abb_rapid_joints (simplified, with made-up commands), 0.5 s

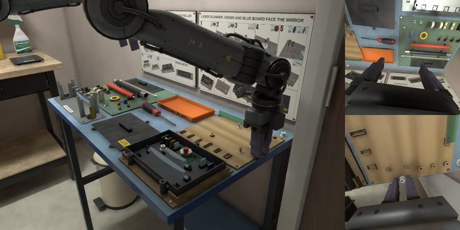R joints 0 0 19 71 -2 -71 73, 379 -365 17, 0 0 -100, 100 -1 0, 21. L joints -22 -1 -4 125 -34 -93 31, 323 170 235, 19 -2 -98, 12 99 0, 94. Torso joints 727. Base. Camera -147 -679 385, 56 72 -41, 78 -62 -3
T_ROB_R: MoveAbsJ [-0.4,0.3,19.2,71.0,-1.9,-70.8,73.2], v10, fine, tool0;
T_ROB_R: g_MoveTo 20.9;
T_ROB_L: MoveAbsJ [-21.9,-0.8,-4.4,125.3,-34.4,-93.1,30.8], v10, fine, tool0;
T_ROB_L: g_MoveTo 94.0;
Set_torso [726.7];
Set_base [0.0,0.0,0.0];

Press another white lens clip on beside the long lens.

T_ROB_R: MoveAbsJ [-0.3,0.4,19.2,70.5,-1.8,-70.3,73.2], v10, fine, tool0;
T_ROB_R: g_MoveTo 0.0;
